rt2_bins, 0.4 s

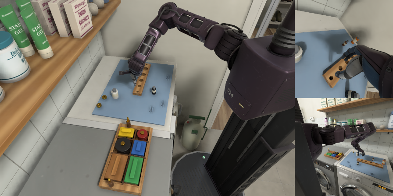R 385 -451 935, -1 1 -100, -13 -99 -1, 43, tips 13 12 105, 19 67 105, 5 67 106, -8 33 55, -18 33 50. Base. Camera 520 323 1603, -18 -67 -72, -96 27 -1

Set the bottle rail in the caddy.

0 85 74 117 127 127 76 120 128 128 128 128 128 128 128 128 128 128 128 128 128 128 128 128 128 128
